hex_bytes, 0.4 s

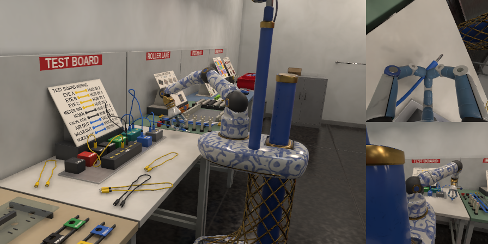R 19 544 1945, 47 85 -24, -1 -26 -96, 3, tips 0 -10 132, 6 4 127, -8 8 132. Base. Camera 597, 1 25 97, 100 -5 0

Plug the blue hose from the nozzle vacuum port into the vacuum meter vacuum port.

70FA6F73292365E8DCFFF80082F7F27C77D97DE83A7DF7D4800800800
